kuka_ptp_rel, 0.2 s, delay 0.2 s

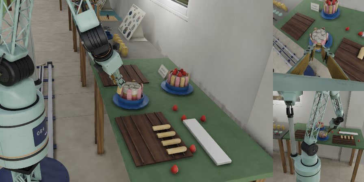R joints 10 13 139 59 44 -114, 517 121 164, 13 58 -80, 84 -49 -22, 25. Torso joints 15. Base. Camera 837 -995 743, -17 86 -47, 97 23 7

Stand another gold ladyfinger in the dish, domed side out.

PTP_REL {A1 -1.73, A2 -0.68, A3 1.75, A4 4.78, A5 -3.19, A6 -5.66}
GRIP(21.4)
